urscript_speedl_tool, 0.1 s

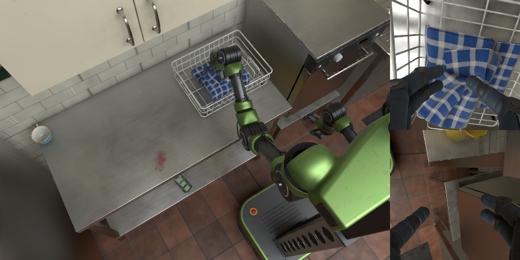R 550 1482 677, -26 87 43, -44 -50 75, 70, tips 0 -44 145, 12 43 147, -12 43 147. L 76 1293 867, 0 100 0, -57 0 82, 30, tips 0 24 145, 12 -23 146, -12 -23 147. Camera 2360, -2 91 41, 100 3 0

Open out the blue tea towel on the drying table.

speedl(in_tool([0.000, 0.000, 0.000, 0.00, 0.00, 0.00]), a=5) # right
rq_move(113) # right
set_thumb([0.000, 0.000, 0.000]) # right
set_index([0.000, 0.000, 0.000]) # right
set_middle([0.000, 0.000, 0.000]) # right
speedl(in_tool([0.027, 0.023, 0.078, 0.00, 0.00, -0.35]), a=5) # left
rq_move(194) # left
set_thumb([0.000, 0.000, 0.000]) # left
set_index([0.000, 0.000, 0.000]) # left
set_middle([0.000, 0.000, 0.000]) # left
